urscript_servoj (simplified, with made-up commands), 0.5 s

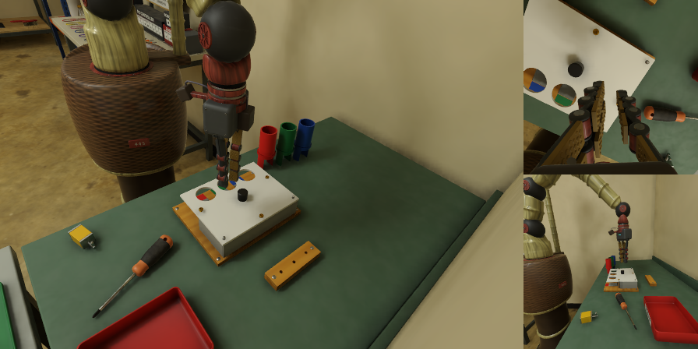R joints -15 18 31 87 0 43 -34, 594 156 182, 0 0 -100, 76 -65 0, 15. Torso joints 300. Base. Camera 1033 9 581, -68 36 -64, 40 91 9
servoj([-0.2687, 0.3179, 0.5496, 1.5212, -0.0020, 0.7516, -0.5918])
rq_move(227)
set_torso([0.300])
set_base([0.000, 0.000, 0.0000])

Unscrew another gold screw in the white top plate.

servoj([-0.3005, 0.3538, 0.5347, 1.4764, -0.0024, 0.7733, 0.4658])
set_base([0.000, 0.000, -0.0001])
